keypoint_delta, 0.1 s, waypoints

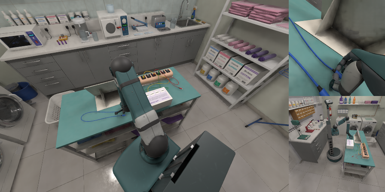R -196 820 503, -13 99 -4, -33 0 94, 1, tips 18 34 106, 19 56 107, 6 43 72. Base. Head -44 50. Camera 815, 0 77 64, 100 0 0

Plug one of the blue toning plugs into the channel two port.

R487498496529502515527502504t501508497i502492496m500500497 B500500499 E495500
